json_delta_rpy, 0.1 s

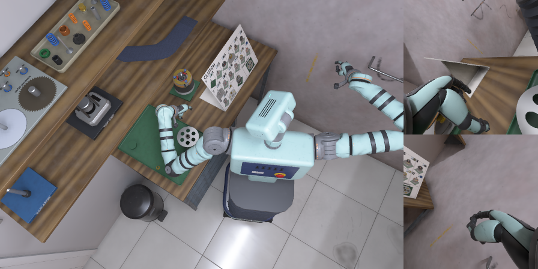R 440 -317 1163, 26 2 -97, 96 8 26, 0, tips 28 65 80, 24 92 102, 4 34 54. L 270 441 927, 9 -6 -99, -75 65 -11, 43, tips 13 -1 104, 13 -78 105, 5 -37 63. Base. Camera -359 153 2351, 33 12 -93, 12 -99 -8

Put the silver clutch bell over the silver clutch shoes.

{"left": {"position": {"x": -21.4, "y": -3.8, "z": -6.8}, "rotation": {"roll": -0.4, "pitch": -0.1, "yaw": -1.0}, "grip": 0.54}}
